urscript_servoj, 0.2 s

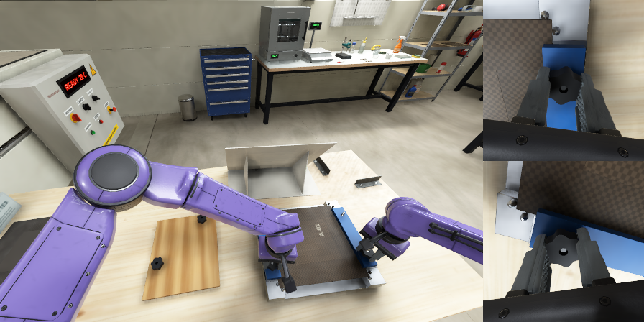R joints 38 103 122 127 -70 -81 111, 344 -414 74, 0 0 -100, 86 51 0, 31. L joints 112 -8 62 101 90 68 -108, 328 -109 76, 0 0 -100, 12 99 0, 31. Torso joints 807. Base. Camera 134 -5 670, 74 -4 -67, -6 -100 0
servoj([0.6667, 1.8038, 2.1308, 2.2252, -1.2183, -1.4218, 1.9301]) # right
rq_move(172) # right
servoj([1.9544, -0.1390, 1.0891, 1.7581, 1.5760, 1.1799, -1.8787]) # left
rq_move(172) # left
set_torso([0.807])
set_base([0.000, 0.000, 0.0000])

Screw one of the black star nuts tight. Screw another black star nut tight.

servoj([0.6686, 1.8069, 2.1305, 2.2306, -1.2169, -1.4226, 1.9157]) # right
rq_move(126) # right
servoj([1.9544, -0.1396, 1.0889, 1.7573, 1.5764, 1.1800, -1.8617]) # left
rq_move(126) # left
